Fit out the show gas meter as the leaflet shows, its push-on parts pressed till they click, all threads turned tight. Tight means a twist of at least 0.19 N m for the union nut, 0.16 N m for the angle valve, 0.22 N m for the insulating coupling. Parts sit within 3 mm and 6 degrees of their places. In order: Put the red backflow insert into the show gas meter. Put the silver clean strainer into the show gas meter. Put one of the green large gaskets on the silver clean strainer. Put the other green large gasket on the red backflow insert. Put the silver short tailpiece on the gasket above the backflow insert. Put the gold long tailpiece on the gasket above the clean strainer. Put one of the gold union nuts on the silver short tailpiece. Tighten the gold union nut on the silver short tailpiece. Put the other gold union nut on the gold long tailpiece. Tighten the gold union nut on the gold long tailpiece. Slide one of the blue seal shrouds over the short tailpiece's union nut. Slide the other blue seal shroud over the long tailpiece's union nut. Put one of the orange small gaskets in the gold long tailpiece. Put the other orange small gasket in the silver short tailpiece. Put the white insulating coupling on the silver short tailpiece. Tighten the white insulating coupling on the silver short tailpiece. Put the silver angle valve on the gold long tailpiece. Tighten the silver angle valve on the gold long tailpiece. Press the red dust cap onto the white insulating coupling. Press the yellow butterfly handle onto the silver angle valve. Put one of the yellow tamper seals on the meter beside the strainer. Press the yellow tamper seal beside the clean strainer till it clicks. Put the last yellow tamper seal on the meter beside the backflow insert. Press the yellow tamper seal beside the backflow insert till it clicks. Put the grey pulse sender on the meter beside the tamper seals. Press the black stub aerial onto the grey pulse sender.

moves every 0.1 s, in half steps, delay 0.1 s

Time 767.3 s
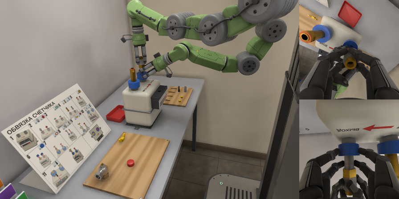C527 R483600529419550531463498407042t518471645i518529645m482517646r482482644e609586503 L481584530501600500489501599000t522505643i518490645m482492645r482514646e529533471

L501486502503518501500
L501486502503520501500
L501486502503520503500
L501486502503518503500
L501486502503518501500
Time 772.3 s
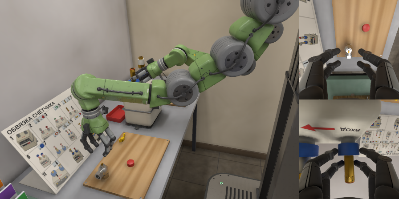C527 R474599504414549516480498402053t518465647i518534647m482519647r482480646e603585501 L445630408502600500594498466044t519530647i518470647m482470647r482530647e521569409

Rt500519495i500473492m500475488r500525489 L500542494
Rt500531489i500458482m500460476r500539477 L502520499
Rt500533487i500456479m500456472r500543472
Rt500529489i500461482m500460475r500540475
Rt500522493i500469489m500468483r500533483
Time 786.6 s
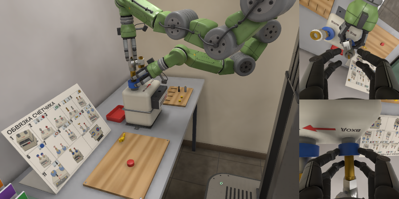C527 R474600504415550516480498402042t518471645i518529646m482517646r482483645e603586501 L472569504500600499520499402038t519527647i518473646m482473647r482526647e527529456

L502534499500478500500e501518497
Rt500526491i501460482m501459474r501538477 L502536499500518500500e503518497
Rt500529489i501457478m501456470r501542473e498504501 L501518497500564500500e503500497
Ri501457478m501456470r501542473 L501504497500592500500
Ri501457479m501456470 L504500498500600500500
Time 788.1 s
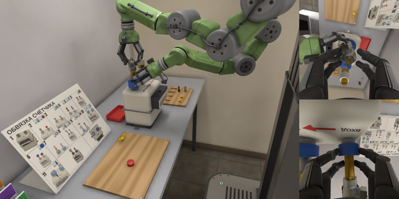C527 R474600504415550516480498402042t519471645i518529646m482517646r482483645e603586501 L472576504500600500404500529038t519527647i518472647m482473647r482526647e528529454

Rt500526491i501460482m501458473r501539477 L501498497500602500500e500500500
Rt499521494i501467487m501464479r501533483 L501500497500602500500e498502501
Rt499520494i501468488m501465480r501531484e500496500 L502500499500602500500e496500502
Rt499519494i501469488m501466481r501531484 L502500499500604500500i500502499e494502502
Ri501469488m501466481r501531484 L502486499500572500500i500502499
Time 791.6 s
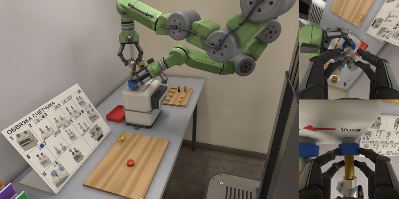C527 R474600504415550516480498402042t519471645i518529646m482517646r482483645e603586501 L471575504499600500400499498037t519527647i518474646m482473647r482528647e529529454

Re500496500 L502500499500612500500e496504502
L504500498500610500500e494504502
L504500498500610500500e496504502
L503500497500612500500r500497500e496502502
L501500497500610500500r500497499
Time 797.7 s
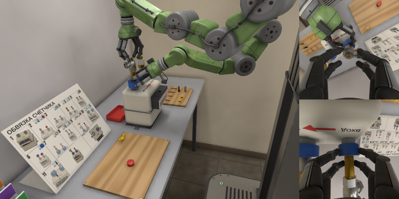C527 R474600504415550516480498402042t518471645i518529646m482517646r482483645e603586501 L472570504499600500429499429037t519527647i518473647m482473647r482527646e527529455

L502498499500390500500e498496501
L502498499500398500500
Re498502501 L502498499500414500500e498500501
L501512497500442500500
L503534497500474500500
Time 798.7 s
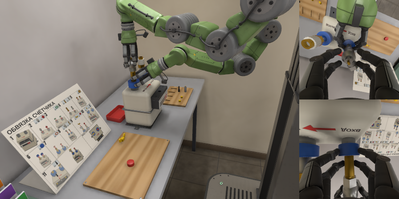C527 R474600504415550516480498402042t518471645i518529646m482517646r482483645e603586501 L472576504500600499485499401037t519527647i518473647m482473647r482528646e528532455

L502500499500612500500
L503500501500612500500e504494498
Re500498500 L502500499500610500500r500498501e500504500
L502500499500610500500e498506501
L502500499500610500500e497504499
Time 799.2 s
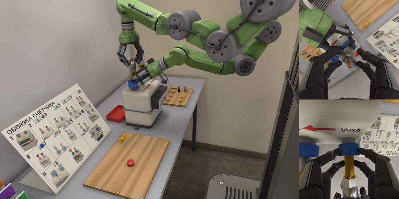C527 R474600504415550516480498402042t518471645i518529646m482517646r482483645e603586501 L471576504499600500407499463037t519527647i518473647m482473647r482528647e528529454

L504502498500612500500r500497500
L504500498500612500500e501496497
L504502498500610500500r500497499e497504499
Re500496500 L501502497500610500500e496506502
L501500497500612500500r500496499e496502502
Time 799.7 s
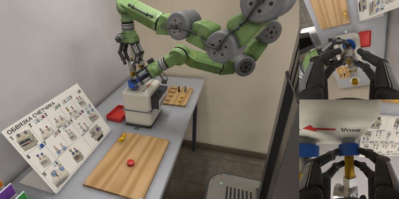C527 R474600504415550516480498402042t518471645i518529646m482517646r482483645e603587501 L472576504499600501421499561037t519527647i518473647m482473647r482528647e529529454

L501500497500612500500e496500502
L503500497498586501500
L501500497498540501500
L501500497500510500500
Lr500496499
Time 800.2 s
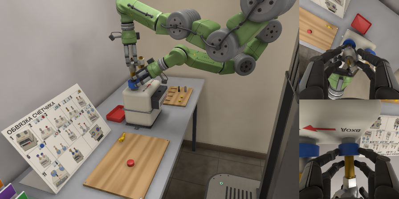C527 R474600504415550516480498402042t518471645i518529646m482517646r482483645e603586501 L472576504500600500490500599037t519527647i518473647m482473647r482528647e528529454

hold
L501488497500490500500r500495499
L503466497500476500500
L501460497500450500500
L502476499500416500500r500501500
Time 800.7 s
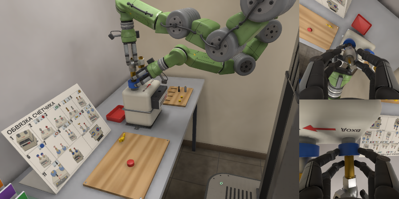C527 R474600504415550516480498402042t518471645i518529646m482517646r482483645e603586501 L472573504500600501482499598037t519527647i518473647m482473647r482525646e528527454

L502492499500396500500r500503501
L502500499500390500500
L502500499500390500500e496510506
L504500498500390500500r500501500e497500503
L504498498500390500500e497498503
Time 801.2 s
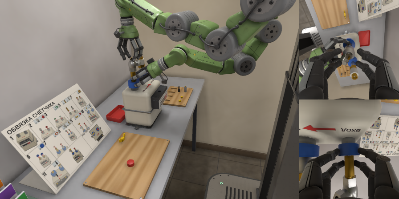C527 R474600504415550516480498402042t518471645i518529646m482517646r482483645e603586501 L471570504499600501411499545037t519527647i518473647m482473647r482526647e527530455

L502498499500390500500e495496504
L500498500500388500500e495494504
L502498499500388500500e494498502
L503500497500390500500e494502502
L501498497500390500500e494500502
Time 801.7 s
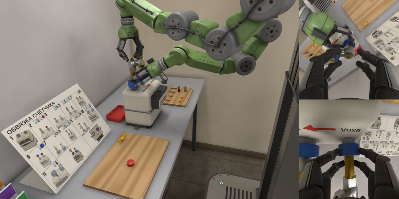C527 R474600504415550516480498402042t518471645i518529646m482517646r482483645e603585501 L472570504499600500416499445037t519527647i518473647m482473647r482527647e527530455

L502498499500390500500e494496502
L502500499500390500500e496496502
L502500499500394500500e496500502
Rt501528489m500455468r499541475 L501498497502400499500e496500500
L503510497502426499500e499504498
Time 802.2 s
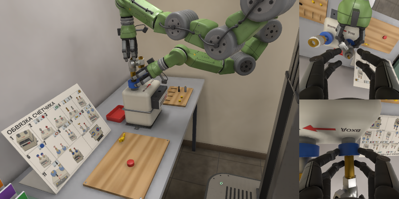C527 R474600504415550516480498402042t518471645i518529646m482517646r482483645e603586501 L472570504500600499503499400037t519527647i518473647m482473647r482527647e527530456

L503534497500464500500e503516497
L502538499500516500500
L502520499500570500500
L502502499501602502500
L504500498501610502500
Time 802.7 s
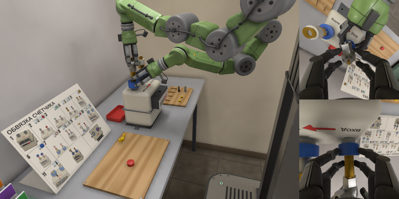C527 R474600504415550516480498402042t519471645i518528646m482517646r482483645e603586501 L471576504500600499513499401038t519527647i518473647m482473647r482527647e528531455

L503500497500610500500e501492497
L503500497500610500500e498498501
L501498497500612500500i500501500e498500501
L502498499500612500500e498500501
L502498499500610500500
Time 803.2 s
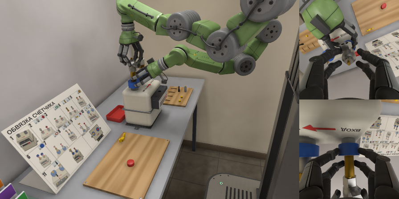C527 R474600504415550516480498402042t519471645i518528646m482517646r482483645e603586501 L472576504500600500421500438038t519527647i518472647m482473647r482527647e528530454

L501500497500610500500i500502500e502496499
L501500497501610502500e500504500
L501500497501612502500e499506498
Re498500501 L501498497500612500500e496506502
Rt499522493i500463484m500461475r500534482 L501498497500612500500
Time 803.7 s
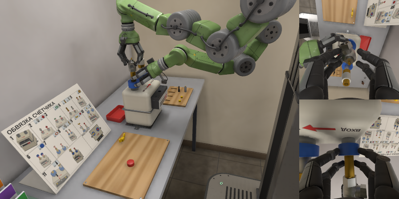C527 R474600504415550516480498402042t519471645i518528646m482517646r482483645e602586501 L472576504500600501407499537038t519527647i518472647m482473647r482527647e529529454

Rt499518496i500468488m500465480r500530486e500498500 L502500499500610500500e498500501
Rt499520494i500466486m500464478r500532484 L502500499501610502500i500502499e498502501
Rt500524492i500462483m500460474r500536480 L502486499501578502500e498496501
Rt500528490i500459480m500457470r500540476 L502464499500518500500e495486504
Rt500529489i500457478m500456468r500542474 L502462499500460500500e493486505
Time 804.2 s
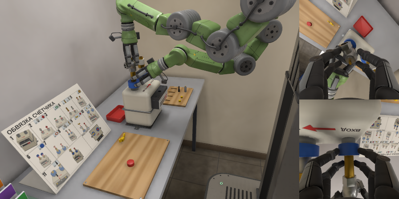C527 R474600504415550516480498402042t519470646i518528645m482517646r482482646e603586501 L472575504500600501476499597037t519527647i518473646m482473647r482527647e529529454

Re498500501 L502478499500416500500i500500501e495498504
L502494499500396500500i500499501
L502498499500390500500
L502500499500390500500e494508502
L502500499500390500500e496498502
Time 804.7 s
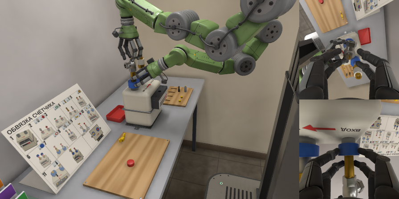C527 R474600504415550516480498402042t519471645i518528645m482517646r482482646e603586501 L472570504499600500417499556037t519527647i518473647m482473647r482527647e527530455

L504498498500390500500e496498502
L503498497500388500500e496500502
L501498497500388500500e496498502
L502500499500390500500e496496502
L502500499500390500500e496498502
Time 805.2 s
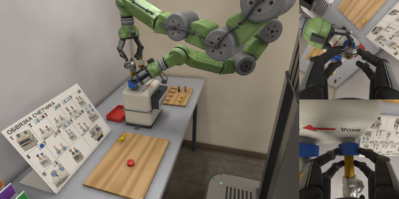C527 R474600504415550516480498402042t519471645i518528645m482517646r482482646e603585501 L472570504499600500410499457037t519527647i518473647m482473647r482527647e527530455

L502498499500390500500e498500501
L502498499500390500500e496498502
L502498499500390500500e498498501
L502498499500398500500e498498501
L501498497500414500500e497498499
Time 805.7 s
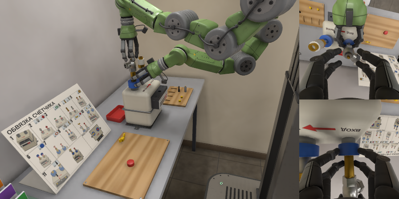C527 R474600504415550516480498402042t519471645i518528645m482517645r482482646e603585501 L472570504500600499491499400037t519527647i518473647m482473647r482527647e527529456

L501512497500440500500
L504534498500472500500
Re498502501 L504538498501518502500e505522496
L502518499503570501500
L502502499502600499500
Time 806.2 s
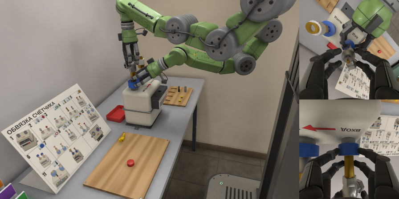C527 R474600504415550516480498402042t519471645i518528645m482517645r482482646e603585501 L472576504500600499529499404037t519527647i518473647m482473647r482527647e528533455

L502500499500610500500
Rt499523493i501464484m501462476r501536481 L502500499500612500500
Rt499519495i501469488m501466481r501531485 L502502499500610500500e502494499
Rt499522493i501464484m501463477r501535481 L502500499500610500500e500504500
Rt500526491i501460481m501459473r501539477 L502500499500610500500r500498500
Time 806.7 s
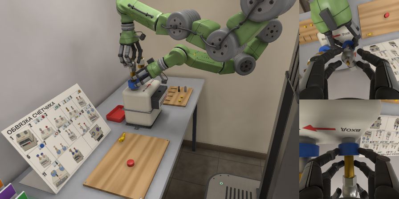C527 R474600504415550516480498402042t519471646i518528646m482517646r482482646e603586501 L472576504499600500436499424037t519527647i518473647m482473647r482528647e528529454

Rt500529489i501457478m501456469r501542473e498500501 L502500499500610500500e500500500
Ri501457478m501456469r501542473 L504500498500610500500r500497500e500504500
Ri501457478m501456469r501542474 L504500498500612500500e500504500
Ri501457478m501456469r501542474 L502500499500612500500r500496500e500500500
L502502499500610500500e498500501
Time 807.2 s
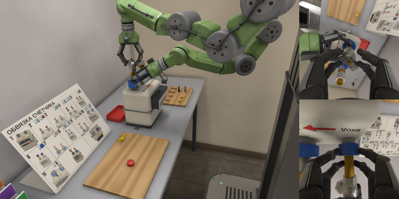C527 R474600504415550516480498402042t519471645i518528645m482517646r482482646e603586501 L471576504499600500401499517037t519527647i518473647m482473647r482529647e529530454

L504502498500612500500e498500501
L504500498500612500500r500495499e498500501
L503500497498610501500e498500501
L501500497498586501500r500494499
L501500497500542500500
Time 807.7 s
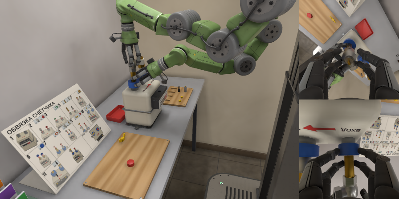C527 R474600504415550516480498402042t519471645i518528645m482517646r482482646e603586501 L472576504500600501465499594037t519527647i518473647m482473647r482529647e529529454

hold
hold
Lr500494499
L501488497498490501500
L501466497498474501500
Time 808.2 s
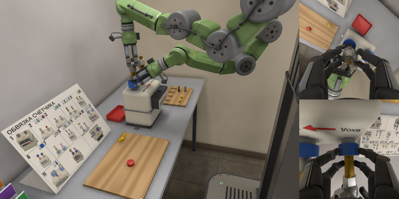C527 R474600504415550516480498402042t519471645i518528645m482517646r482482646e603586501 L472576504500600501483499599037t519527647i518473647m482473647r482528647e528529454

L501460497500448500500
L502476499500416500500r500502500
L502494499500396500500r500504501
L502500499500390500500
L502500499500390500500e495512504
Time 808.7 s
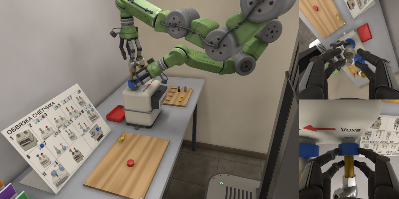C527 R474600504415550516480498402042t519471645i518528645m482517646r482482646e603586501 L472570504500600501431499572037t519527647i518473647m482473647r482524646e528528455

L502498499500390500500e499502503
L502498499500390500500r500501500e498498501
L501498497500388500500e498498501
Ri501457478m501456470r501542474 L501498497500390500500e496498502
Ri501457478m501456470r501542474 L502500499500390500500e496498502
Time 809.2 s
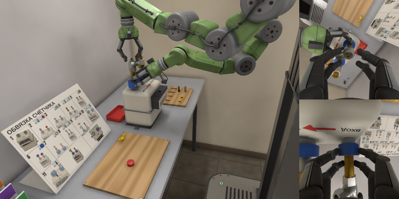C527 R474600504415550516480498402042t519471645i518528645m482517646r482482646e603585501 L471570504499600500403499477037t519527647i518473647m482473647r482527647e527530455

Ri501457478m501456470r501542474 L502500499500388500500e497498503
Ri501457477m501456469r501542473 L502498499500390500500e496498502
Ri501457477m501456469r501542473 L502498499500390500500e496498502
Ri501457478m501456470r501542474 L502498499500388500500e496498502
Ri501457478m501456470r501542474 L503498497500388500500e498498501
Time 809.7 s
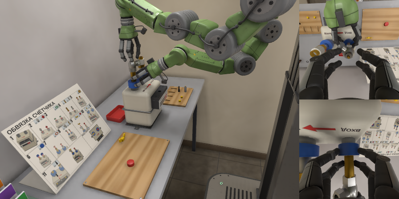C527 R474600504415550516480498402042t519471645i518528645m482517646r482482646e603586501 L471570504500600499471499404037t519527647i518473647m482473647r482527647e527530455

Ri501457478m501456470r501542474 L503498497500390500500e497500499
Ri501457478m501456470r501542474 L501516497500414500500t500494500i500506500m500506500r500494500
Ri501457478m501456470r501542474 L502544499500458500500t500489500i500512500m500511500r500488500e501532497
Rt499526491i502460481m501459473r502539477 L502548499t500488500i500513500m500512500r500487500
Rt499527490i502459479m501458471r502540475 L502526499t500496499i500507498m500506498r500494498
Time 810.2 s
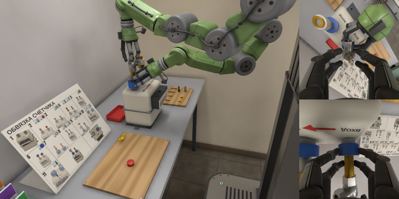C527 R474600504415550516480498402042t519471645i518528645m482517646r482482646e603586501 L472575504500600499549499413028t519522647i518478647m482477647r482522647e527533455

Rt499529489i502457477m501456469r501542473 Lt500488495i500520491m500518492r500482492
Ri502457478m501456470r501542474 Lt500476487i500536479m500532482r500468481
Ri502457478m501456470r501542474 Lt500469482i500544472m500538476r500462475
Ri502457478m501456470r501542474 Li500543472m500534478r500466477
Ri502457478m501456470r501542474 Lm500533479r500467479
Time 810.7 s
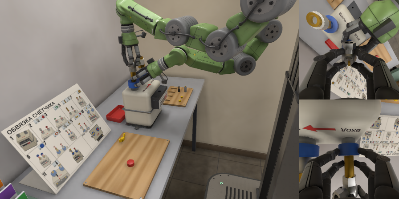C527 R474600504415550516480498402042t518471645i518528645m482517646r482482646e603586501 L471578504501600499550499413019t519517645i518482646m482488644r482511644e527535455

Ri502457478m501456470r501542474 Li500543473
Ri502457478m501456470r501542474
Ri502457478m501456470r501542473 L504502498500524500500
Ri502457478m501456470r501542473 L504502500500564500500
Ri502457478m501456470r501542474 L504502500500592500500
Ri502457478m501456470r501542474 L504502500500600500500
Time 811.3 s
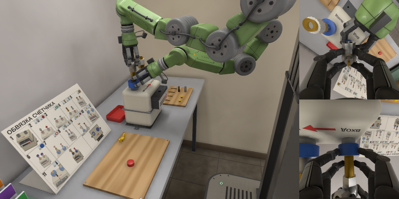C527 R474600504415550516480498402042t518471645i518528645m482517646r482482646e603586501 L471578504500600500530500405018t520516645i518482646m482488644r482511644e527534455

Ri502457478m501456470r501542473 L504502500500602500500
Ri502457478m501456470r501542473 L507502501498604501500
Ri502457478m501456470r501542474 L507502501498604501500
Ri501457478m501456470r501542474e498498501 L506502500500604500500e502502499
Ri501457478m501456470r501542474 L508502499500602500500e500510500
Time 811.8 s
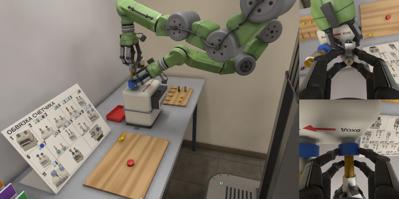C527 R474600504415550516480498402042t518471645i518528645m482517646r482482646e603586501 L471578505499600499441499419018t520516645i518482646m482488644r482511644e528529454

Ri501457478m501456470r501542474 L508502499500602500500e502506499
Ri501457478m501456470r501542474 L507500497500590500500t498471484i501543472m501532480r501468480e500502500
Ri501457478m501456470r501542474 L506500498500564500500e500504500
Ri501457478m501456470r501542474 L506500498500546500500
Ri501457478m501456470r501542474 L506498498500540500500
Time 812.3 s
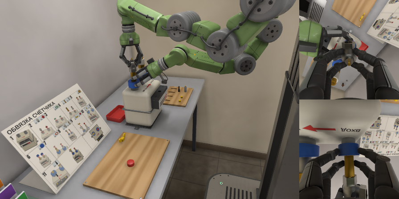C527 R474600504415550516480498402042t518471645i518528645m482517646r482483646e603585501 L472578505499600500401499488018t520516645i518482646m482489644r482511644e529531454

Ri501457478m501456470r501542474 L505498496502540499500i501543472m501530481r501468480e501500497
Ri501457478m501456470r501542474e498500501 L505498496502540499500e497508499
Ri501457478m501456470r501542474 L505496496500540500500
Ri501456478m501455469r501541475 L506496498500542500500
Ri501456478m501455468r501540475 L504496498500542500500t497471483i501543471m501527482r501469480
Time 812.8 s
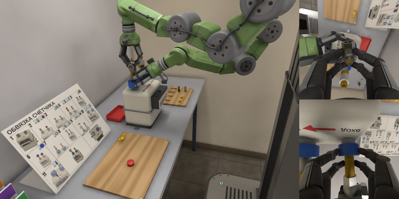C527 R475600504415550517480498402042t518471645i518529645m482518646r482483645e603585501 L472578505499600500403499522018t521516645i518482646m482491644r482511644e529531454

Ri501456477m501455468r501539476e498498501 L503496497500542500500i501543472m501527483r501469481e496500502
Rt500528490i501456477m501455469r501540476 L503494497500534500500t496471483i501543471m501526483r501470481
Ri501456477m501455468r501540476 Li501543471m502526483r501470481
Ri501455477m501455468r501539476 Li501543471m502526483r502470481
Ri501455477m501455468r501539476 Li502544471m502526483r502470481
